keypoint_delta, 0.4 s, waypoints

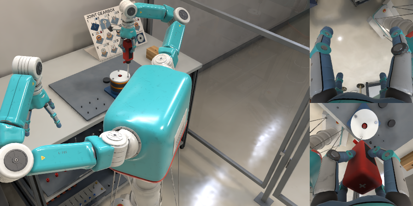R -88 795 1376, 1 100 0, 73 0 69, 35, tips 0 -23 122, 25 0 122, 0 25 123, -23 0 122. L -351 745 776, 0 100 0, 33 0 94, 126, tips 0 73 123, 73 0 123, 0 -73 123, -73 0 123. Base. Camera 1947, 4 64 77, 100 -6 0

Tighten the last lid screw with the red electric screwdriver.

R501504500511500510489500490t500530481i460500471m504458469r539500472 B500500500
